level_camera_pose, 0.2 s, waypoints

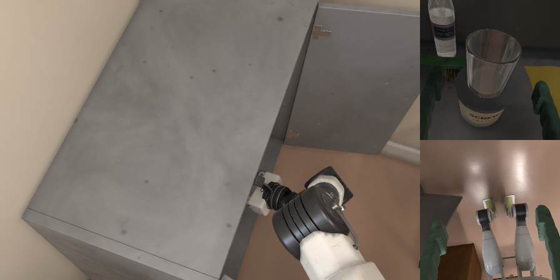R 677 887 131, -3 100 -6, 94 1 -35, 124. L 8 1251 509, -78 41 47, 51 -1 86, 124. Camera 1413, -2 90 44, 100 2 0
R669722283497600494594501465124 L502813377422541547551499586124

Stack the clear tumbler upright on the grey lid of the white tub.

L510812374424540552556500583124
